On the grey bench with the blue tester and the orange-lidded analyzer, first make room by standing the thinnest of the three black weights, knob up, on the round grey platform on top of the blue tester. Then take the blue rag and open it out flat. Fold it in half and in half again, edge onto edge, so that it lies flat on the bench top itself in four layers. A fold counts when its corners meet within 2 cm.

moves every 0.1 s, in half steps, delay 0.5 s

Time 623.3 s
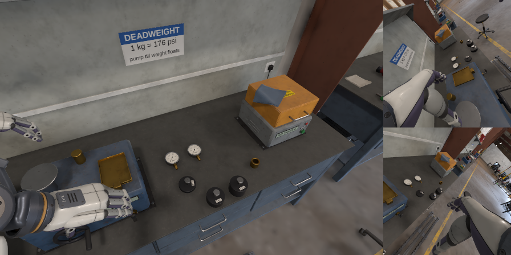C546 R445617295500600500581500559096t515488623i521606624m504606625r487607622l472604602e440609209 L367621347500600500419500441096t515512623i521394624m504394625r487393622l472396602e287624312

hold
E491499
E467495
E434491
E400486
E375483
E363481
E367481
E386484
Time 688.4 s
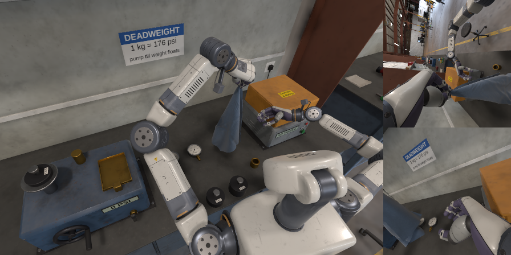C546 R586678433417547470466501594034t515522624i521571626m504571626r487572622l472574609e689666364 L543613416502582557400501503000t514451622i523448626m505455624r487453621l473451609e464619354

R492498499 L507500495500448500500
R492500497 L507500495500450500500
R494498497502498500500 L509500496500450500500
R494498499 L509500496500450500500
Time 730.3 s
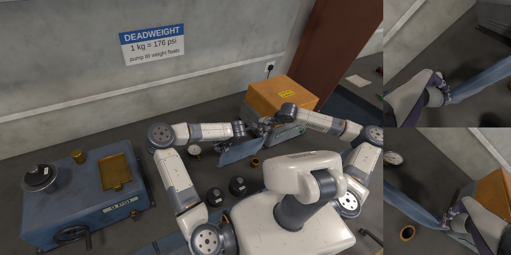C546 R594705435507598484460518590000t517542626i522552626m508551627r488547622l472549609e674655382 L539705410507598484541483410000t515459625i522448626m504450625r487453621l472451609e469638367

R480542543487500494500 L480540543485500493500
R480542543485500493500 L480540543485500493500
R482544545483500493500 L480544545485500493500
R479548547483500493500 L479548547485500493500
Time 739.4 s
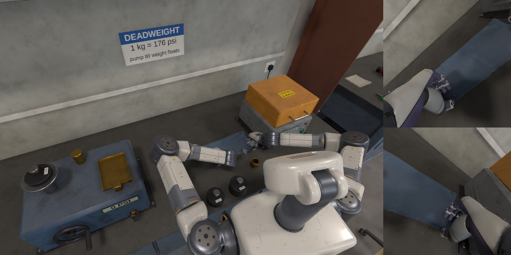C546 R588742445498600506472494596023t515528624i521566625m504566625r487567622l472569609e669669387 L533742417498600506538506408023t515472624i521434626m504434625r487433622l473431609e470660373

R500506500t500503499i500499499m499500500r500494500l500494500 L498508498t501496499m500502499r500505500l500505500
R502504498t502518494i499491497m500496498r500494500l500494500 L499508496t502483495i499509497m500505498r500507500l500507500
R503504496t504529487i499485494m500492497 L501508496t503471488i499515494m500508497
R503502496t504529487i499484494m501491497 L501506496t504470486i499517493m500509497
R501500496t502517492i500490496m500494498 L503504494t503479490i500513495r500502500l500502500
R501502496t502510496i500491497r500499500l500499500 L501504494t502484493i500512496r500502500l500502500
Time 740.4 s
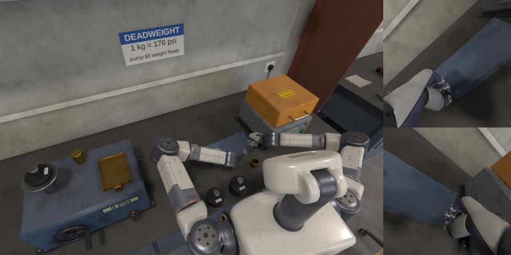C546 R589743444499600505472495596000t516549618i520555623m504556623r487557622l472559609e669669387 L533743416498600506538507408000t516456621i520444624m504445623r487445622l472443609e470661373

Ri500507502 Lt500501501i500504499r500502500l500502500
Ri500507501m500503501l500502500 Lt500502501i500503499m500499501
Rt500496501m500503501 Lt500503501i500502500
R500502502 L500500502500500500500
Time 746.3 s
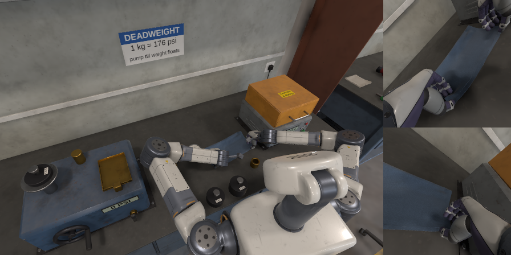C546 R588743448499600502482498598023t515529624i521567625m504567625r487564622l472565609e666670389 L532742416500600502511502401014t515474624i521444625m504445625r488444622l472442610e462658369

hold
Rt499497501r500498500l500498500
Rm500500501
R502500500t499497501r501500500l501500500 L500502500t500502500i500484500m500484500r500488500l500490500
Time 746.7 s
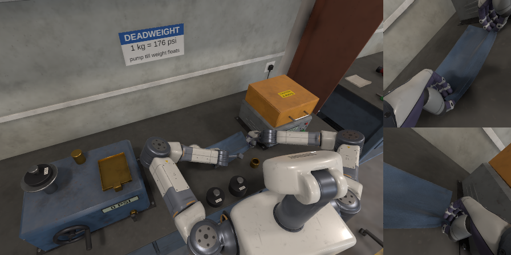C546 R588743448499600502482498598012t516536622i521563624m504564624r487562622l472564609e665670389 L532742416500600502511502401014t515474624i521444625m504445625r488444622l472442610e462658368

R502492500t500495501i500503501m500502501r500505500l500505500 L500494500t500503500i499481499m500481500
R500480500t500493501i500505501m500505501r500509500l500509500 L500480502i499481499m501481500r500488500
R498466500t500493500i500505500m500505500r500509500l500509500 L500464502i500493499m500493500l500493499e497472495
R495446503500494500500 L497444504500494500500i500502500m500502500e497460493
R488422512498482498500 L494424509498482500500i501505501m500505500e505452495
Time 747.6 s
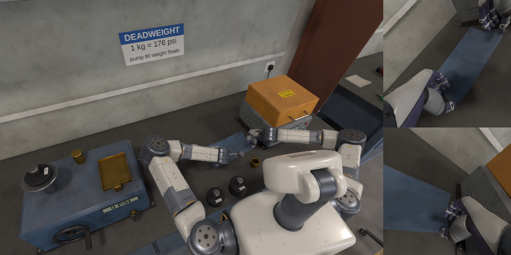C546 R588736448499600502481498598029t515525624i521569625m504569625r488569622l473571609e667667389 L532736416500600502512502401035t515476624i521426624m504426625r488430622l472429609e462653368

L500494502
L500502500500498500500
hold
hold
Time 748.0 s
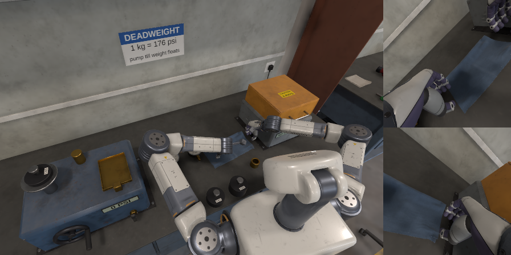C546 R585723451500600501466499594030t515524624i521569625m504569625r488570622l473572609e666661389 L531723418500600500527500404030t515476624i521430625m504431625r488430622l472428609e463646367

hold
L500500500
R494502499500506500500t500499500i500501500m500501500r500501500l500501500 L493492495500502500500
R486502497500518500500 L480476486500506500500
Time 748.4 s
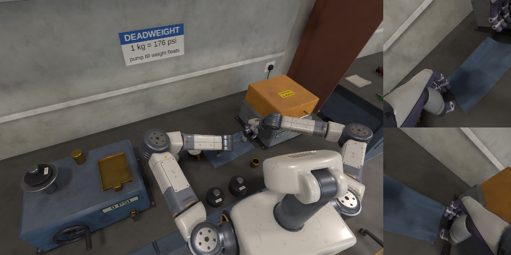C546 R585722451500600500465500594030t515524624i521569625m504569625r488570622l473572609e666660389 L531722419500600500528500404030t515476624i521430625m504431625r488430622l472428609e463646367

R473506491498534500500m500501500 L460456474500510500500
R461508489498548500500e447496533 L438438462500514500500e432464437
R454510485500558500500e432496540 L423432453500516500500e416460416
R452508487500560500500e421500543 L416434450500520500500e410470400
R454510485500562500500e417506540 L410444449500520500500e410488390
R455510488498562500500e412508537 L408450449500522500500e412500378
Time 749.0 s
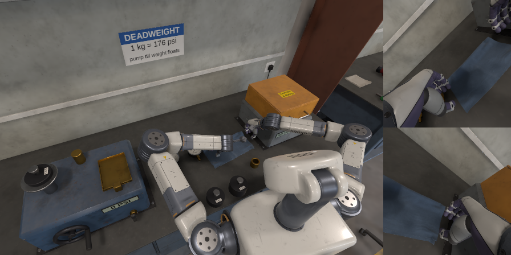C546 R583722451500600500473500596031t515523624i521570625m504570625r488571622l473572609e663661391 L528719417500600500526500403030t515476624i521430625m504431625r488430622l472428609e459643363

R454510485498562500500 L405452450498522500500
R452510487498562500500 L403454450498522500500
R454512485500562500500 L413458454500520500500
R456518486500560500500e410518516 L433468463500516500500
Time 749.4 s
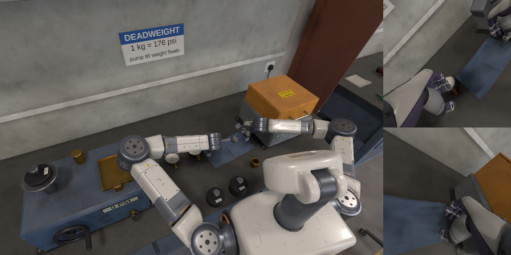C546 R574724448499600500511500599032t515523624i521570625m504570625r488571622l473572609e649661399 L513706408500600500514500401030t515476624i521430625m504431625r488430622l472428609e441637344

R452528487500560502500e404522511 L459480478500510500500
R445548488500560502500e395536505 L481490491e493504472
R450562487498550500500e407532499 Le499496492
R467562492500528500500e438522497 L500500502
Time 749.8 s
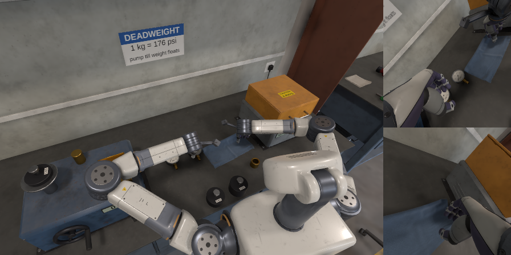C546 R565726445499600499552501586032t515523624i521570625m504570625r488571622l473572609e630664405 L495697398500600500499500400030t515476624i521430625m504431625r488430622l472428609e427642319

R488552498500510500500e472518497
R500536500
R502522500500500500500
R502512500
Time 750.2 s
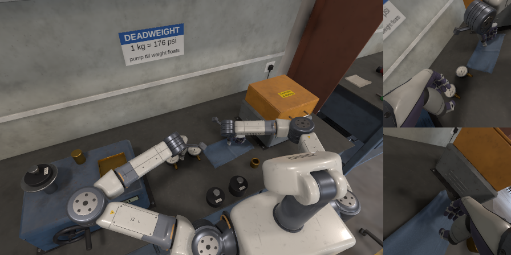C546 R555733442498600499582502558032t515523624i521570625m504570625r488571622l473572609e611670406 L487693393501600500493500400030t515476624i521430625m504431625r488430622l472428609e424644311

R500510500
Rm500501501
R500510500i500501501
hold
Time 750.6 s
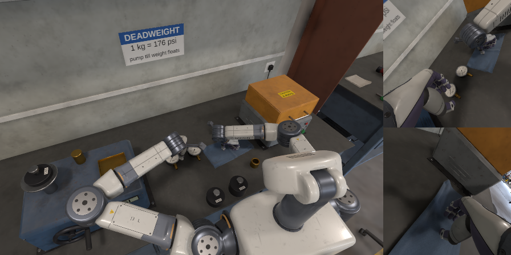C546 R553742442498600499586502551031t515523624i521570625m504570625r488571622l473572609e607673406 L487693394500600500493500400030t515476624i521430625m504431625r488430622l472428609e425644311

Rm500502501
hold
Rt501500500
Ri500502500 L499500504
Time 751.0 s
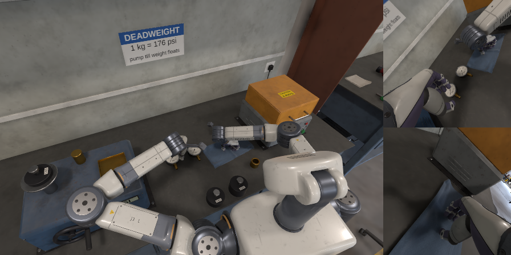C546 R553742442499600500586501551031t515523624i521569625m504570625r488571622l473572609e607673406 L487693393500600500493500400030t515476624i521430625m504431625r488430622l472428609e425644311

Rm500503501 L499500506
hold
Rt501500501i500502501 L499502504
Ri500502501
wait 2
Rt500506500i500495500m500496501r500494500l500495500
Rt500507499m500496500
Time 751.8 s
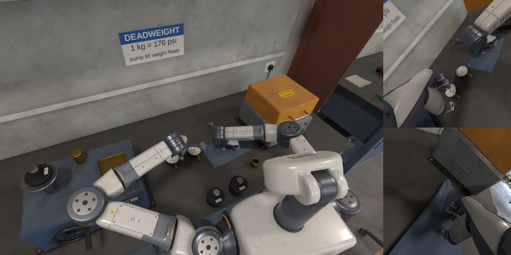C546 R552742442499600500586501551032t515523624i521570625m504570625r488571622l473572609e607673406 L487693394500600500493500400030t515476624i521430625m504431625r488430622l472428609e425644312

Ri500494500m500495500l500495500
Rt500506500i500494500m500495500r500494500l500495500
Ri500495500m500496500r500494500l500495500
Rt500503500i500495500m500496500r500494500l500495500
Rt500505500i500495500m500495500r500494500l500495500
Rt500505500i500495500r500494500l500495500
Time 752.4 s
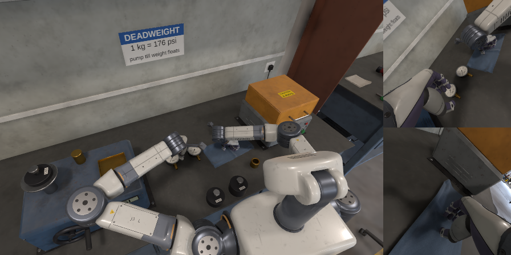C546 R553742442499600500586501551023t515528625i521566625m504567625r488566622l473568609e607673406 L487693394500600500493500400030t515476624i521430625m504431625r488430622l472428609e425644312

Rt500505500i500495500m500496500r500494500l500495500
Rt500506500i500495500m500496500r500494499l500495500
Rt500506499i500495500m500496500r500494499l500495500
Rt500506500i500495500m500496501r500494500l500494500
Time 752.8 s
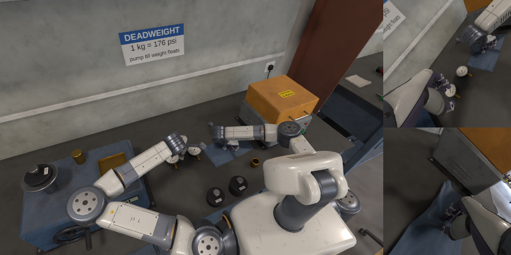C546 R552742442498600500586501551013t515533625i521560625m504561625r488559622l472562609e607673406 L487693394500600500493500400030t515476624i521430625m504431625r488430622l472428609e425644312

Rt500502499i500494499m500496500l500494500
Ri500498499m500495500
Ri500499499m500494499l501497500
Rm500494500
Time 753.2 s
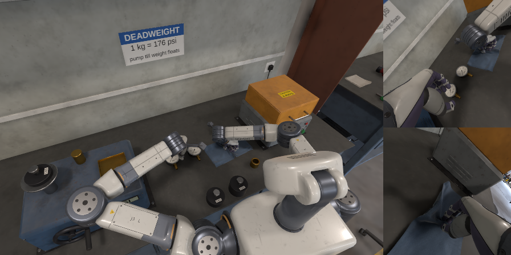C546 R552742442498600500586502551003t515537625i521554626m504556625r488552622l472556609e607673406 L487693394500600500493500400030t515476624i521430625m504431625r488430622l472428609e425644312

Rt501507498i500497499m500499499
Rt502522492i499489496m501497497
Rt504535484i498482492m501493495
Rt506541478i498478489m501490494
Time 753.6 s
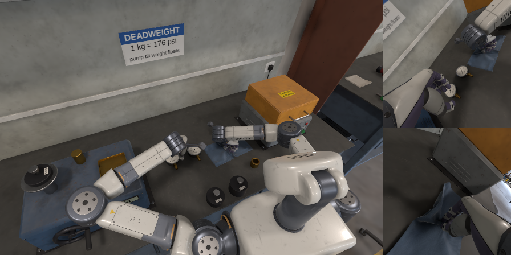C546 R553742442498600500586502551001t515536625i521552626m504552626r488547622l472550609e607673406 L487693394500600500493500400030t515476624i521430625m504431625r488430622l472428609e425644312

hold
hold
Rm500490495
hold
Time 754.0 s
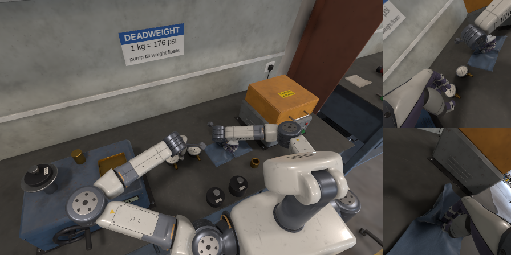C546 R552742442498600500586502551000t515537625i521552626m504551625r488547622l473549609e607673406 L487693394500600500493500400030t515476624i521430625m504431625r488430622l472428609e425644312

hold
hold
hold
hold
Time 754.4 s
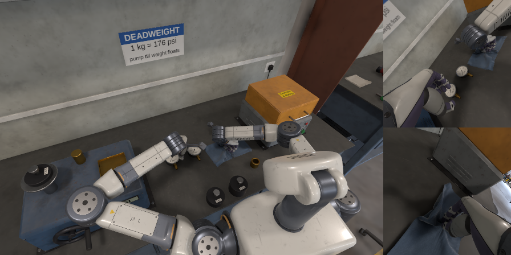C546 R552742442498600500586502551000t514540624i521551626m504551625r488547622l473549609e607673406 L487693394500600500493500400030t515476624i521430625m504431625r488430622l472428609e425644312

hold
Rt507537479
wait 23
R502508500
R502500500
R502488500498500502500
R502470500
R502452500498500502500
R500444500499500504500
R500444498e512464502
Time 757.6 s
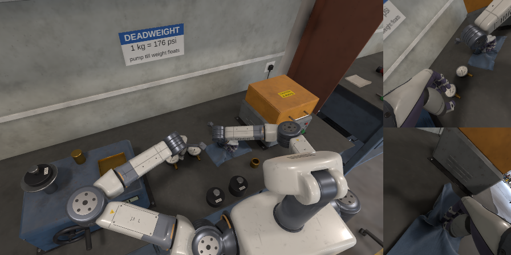C546 R552742442498600500586502551000t513540624i521551625m503551625r488547622l473549609e607673406 L487693394500600500493500400030t515476624i521430625m504431625r488430622l472428609e425644312

R500456500498500502500e506466501
R500468500e502470500
R500484500e502482498
hold
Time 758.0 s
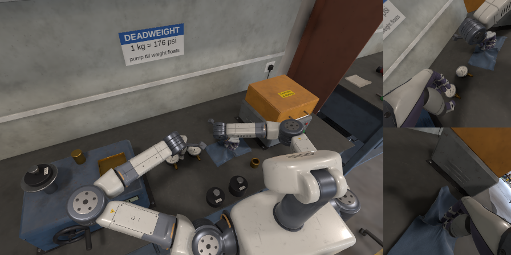C546 R553734442497600498586504551000t513541624i521551625m503551625r488547622l473549609e610669406 L487693394500600500493500400030t515476624i521430625m504431625r488430622l472428609e425644312

hold
hold
hold
R493484495500500502500e496482499
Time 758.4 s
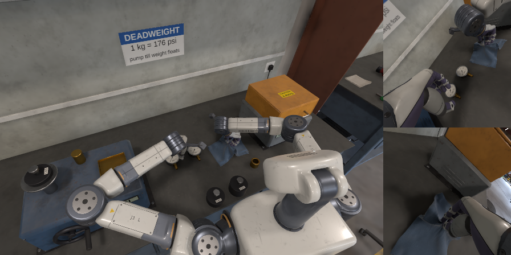C546 R553727442496600498586505551000t513541624i521551625m503551625r488547622l473549609e610663406 L487693394500600500493500400030t515476624i521430625m504431625r488430622l472428609e425643312

R486466489499500504500e496462497
R475440479497500506500e491452496
R468426474495500507500e487454496
R461420468495500507500e483444491
R459428466495500507500e482444489
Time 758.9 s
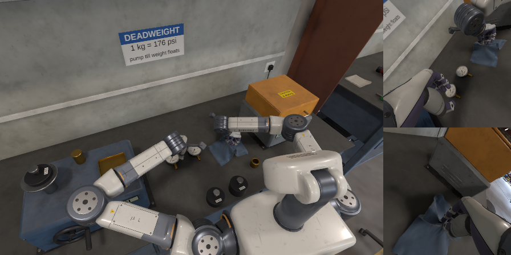C546 R553727441496600497586505550000t513541624i521551625m503551625r488547622l473549609e610662406 L487693394500600500493500400030t515476624i521430625m504431625r488430622l472428609e425644312

R455444465494500509500e476456489
R452460465492500511500e476460487
R459476470494500511500e479470490
R469484478494500509500
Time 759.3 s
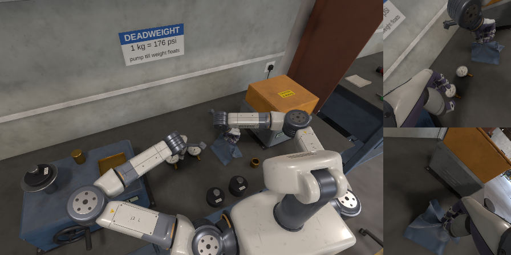C546 R547715437491600495586510550000t513541624i521551625m503551625r488547622l473549609e608652405 L487693394500600500493500400030t515476624i521430625m504431625r488430622l472428609e425643312

R484492489
R494498497
hold
hold
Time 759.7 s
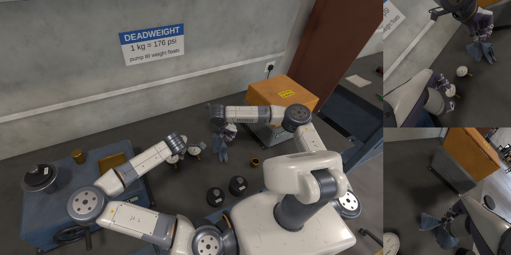C546 R538705430485598491585517550000t513541624i521551625m503551625r488547622l473549609e603644403 L487693394500600500493500400030t515476624i521430625m504431625r488430622l472428609e425644312

R500500500
hold
hold
hold
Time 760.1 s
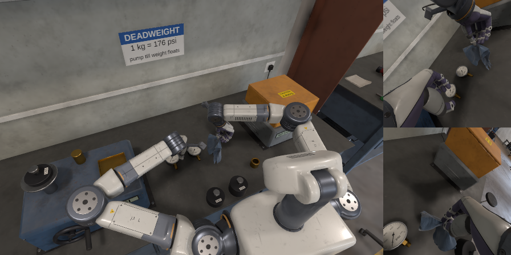C546 R535703428482598489584521549000t513541624i521551625m503551625r488547622l473549609e602643403 L487693394500600500493500400030t515476624i521430625m504431625r488430622l472428609e425644312

hold
hold
hold
hold
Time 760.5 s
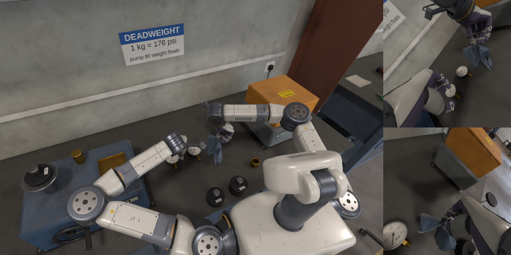C546 R535703428482598489584521549000t513541624i521551625m503551625r488547622l473549609e602643403 L487693394500600500493500400030t515476624i521430625m504431625r488430622l472428609e425644312

hold
hold
hold
hold
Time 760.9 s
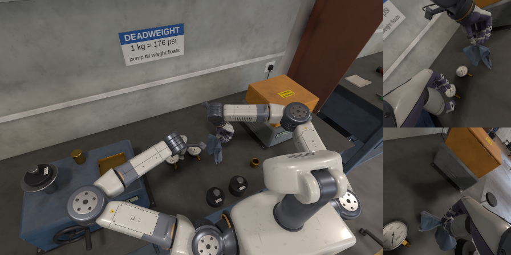C546 R535703428482598489584521549000t513541624i521551625m503551625r488547622l473549609e602643403 L487693394500600500493500400030t515476624i521430625m504431625r488430622l472428609e425644312

hold
hold
hold
hold
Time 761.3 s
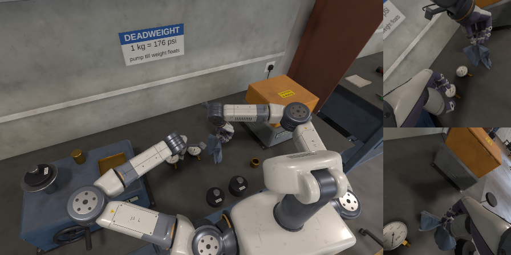C546 R535703428482598489584521549000t513541624i521551625m503551625r488547622l473549609e602643403 L487693394500600500493500400030t515476624i521430625m504431625r488430622l472428609e425644312

hold
hold
hold
hold
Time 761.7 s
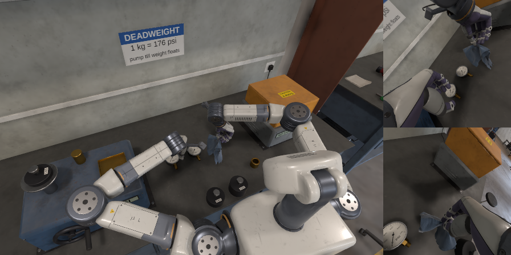C546 R535703428482598489584521549000t513541624i521551625m503551625r488547622l473549609e602643403 L487693394500600500493500400030t515476624i521430625m504431625r488430622l472428609e425644312

hold
hold
hold
hold
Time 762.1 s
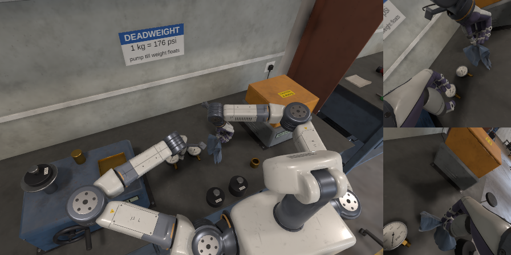C546 R535703428482598489584521549000t513541624i521551625m503551625r488547622l473549609e602643403 L487693394500600500493500400030t515476624i521430625m504431625r488430622l472428609e425644312

hold
hold
hold
hold
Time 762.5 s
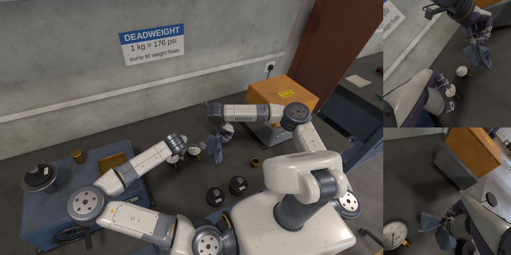C546 R535703428482598489584521549000t513541624i521551625m503551625r488547622l473549609e602643403 L487693394500600500493500400030t515476624i521430625m504431625r488430622l472428609e425644312

hold
hold
hold
hold
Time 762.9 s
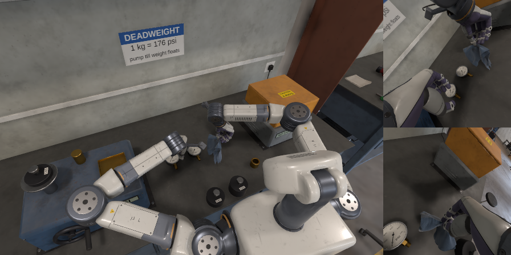C546 R535703428482598489584521549000t513541624i521551625m503551625r488547622l473549609e602643403 L487693394500600500493500400030t515476624i521430625m504431625r488430622l472428609e425644312

R507508505497500504500
R518520511494500509500
R533534518491500517500
R540544524488500520500
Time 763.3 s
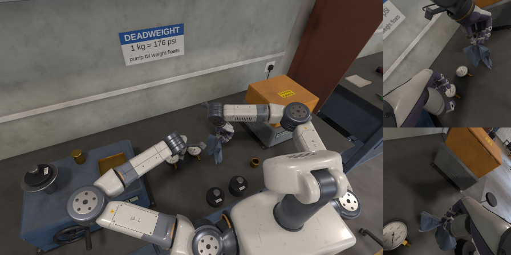C546 R535703428482598489584521549000t513541624i521551625m503551625r488547622l473549609e602643403 L487693394500600500493500400030t515476624i521430625m504431625r488430622l472428609e425644312

R544548526488500522500
R544550526487500524500
R544554526487500524500
R546560527486500522500e567540498
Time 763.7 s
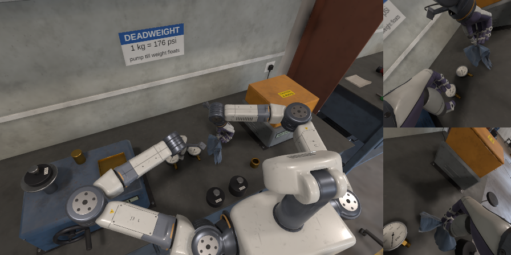C546 R537706429478597487583525549000t513541624i521551625m503551625r488547622l473549609e608646404 L487693394501600500493500400030t515476624i521430625m504431625r488430622l472428609e425644312

R548562527486498522500
R548564529485500524500
R548566529487500524500
R546564527488500522500
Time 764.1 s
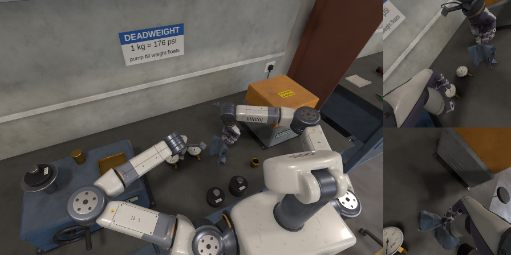C546 R545715434463591479578542546000t513541624i521551625m503551625r488547622l473549609e622655405 L487693394501600500493500400030t515476624i521430625m504431625r488430622l472428609e425644312

R542556524491500515500
R537546521494500509500
R527532517
R520522512
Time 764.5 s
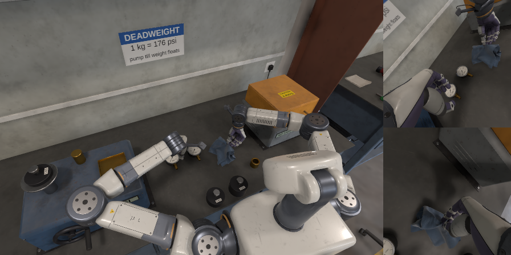C546 R554727439450581470570558541000t513541624i521551626m503551625r488547622l473549609e634664404 L487693394501600500493500400030t515476624i521430625m504431625r488430622l472428609e425644312

R511512508
hold
hold
hold
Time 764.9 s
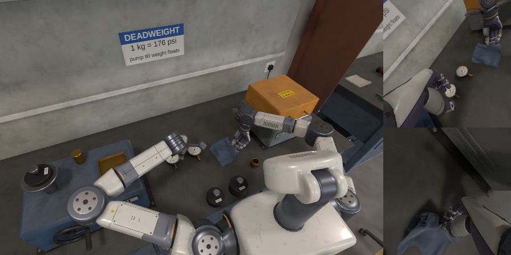C546 R561738444442574466564567538000t513541624i521551626m503551625r488547622l473549609e640671402 L487693394500600500493500400030t515476624i521430625m504431625r488430622l472428609e425644312

R506500503
R513500506
R522500512
R528502515
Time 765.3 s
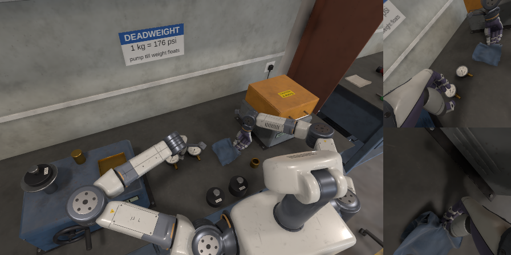C546 R564740445442574466564567538000t513541624i521551626m503551625r488547622l473549609e641672402 L487693394500600500493500400030t515476624i521430625m504431625r488430622l472428609e425644312

R525502517e509494498
R520502512
R511500508
hold
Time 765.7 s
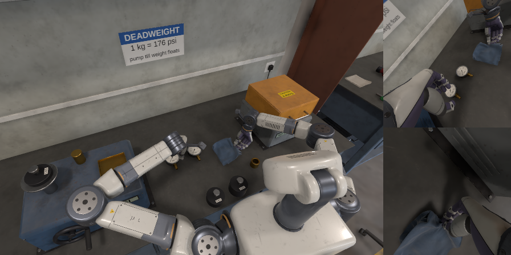C546 R566740447442574466564567538000t513541624i521551626m503551625r488547622l473549609e642672402 L487693394500600500493500400030t515476624i521430625m504431625r488430622l472428609e425644312

R500500500
hold
hold
R498490500503500496500
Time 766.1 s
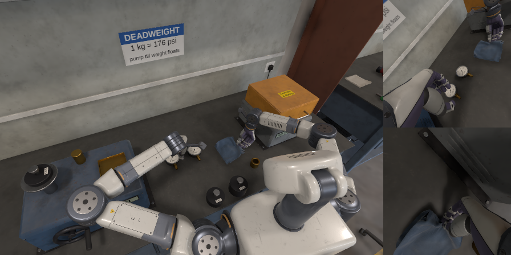C546 R570740449442574466564567538000t513541624i521551626m503551625r488547622l473549609e643671401 L487693394500600500493500400030t515476624i521430625m504431625r488430622l472428609e425644312

R498478498503500494500
R496464497506500491500
R496456497508500487500
R494450497509500485500
R494450497509500485500
R496458499506500487500
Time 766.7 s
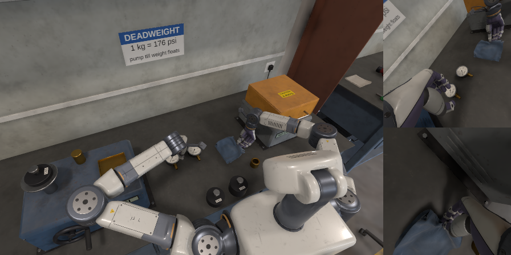C546 R570738448444576467565565539000t513541624i521551626m503551625r488547622l473549609e643670401 L487693394500600500493500400030t515476624i521430625m504431625r488430622l472428609e425644312

R496472499504500491500
R498484500
hold
hold
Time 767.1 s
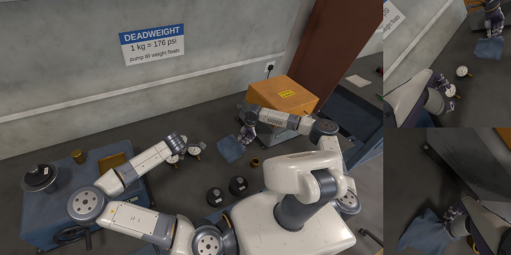C546 R569730448451582471571557542000t513541624i521551626m503551625r488547622l473549609e641664402 L487693394500600500493500400030t515476624i521430625m504431625r488430622l472428609e425644312

hold
hold
R498494500502500498500
R496488497503500496500
